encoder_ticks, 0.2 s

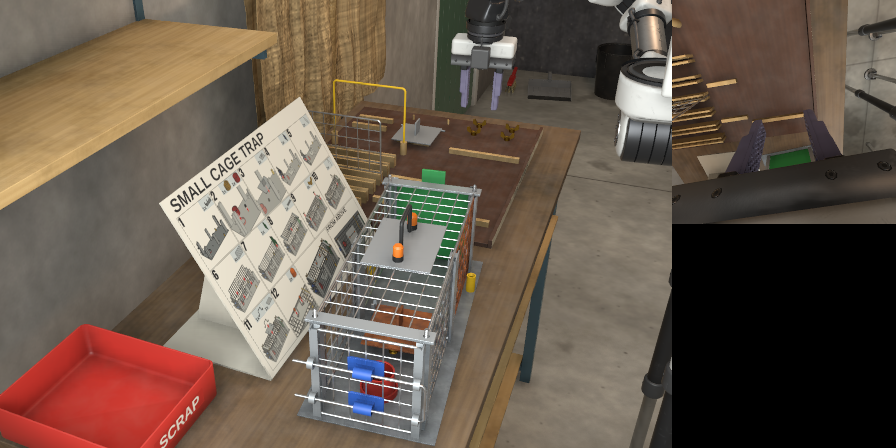R joints 84 113 -61 128 -55 97 -42, 546 -59 223, 0 0 -100, -100 -8 0, 46. Torso joints 572. Base. Camera 258 1240 732, 36 -78 -51, -91 -40 -2
3003,3329,1350,3505,1426,3146,1566,46,572,0,0,2048

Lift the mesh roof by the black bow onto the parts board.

2912,3349,1376,3487,1456,3159,1648,46,571,0,0,2048
